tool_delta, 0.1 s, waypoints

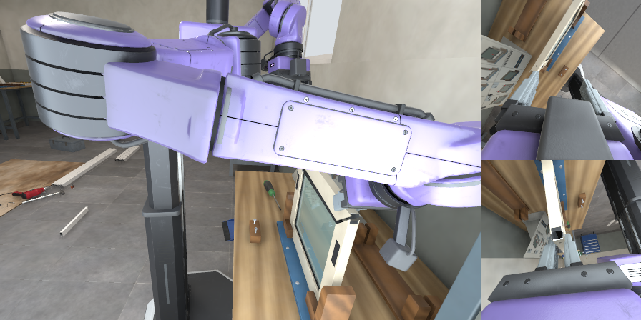R 202 215 363, -2 68 73, -100 -2 -2, 17. L 130 95 591, 11 96 -24, -90 0 -43, 85. Base. Camera 496, 2 37 93, 100 -5 0

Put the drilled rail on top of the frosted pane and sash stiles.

R506500508500502500483 L500499499500499500500 B500500500
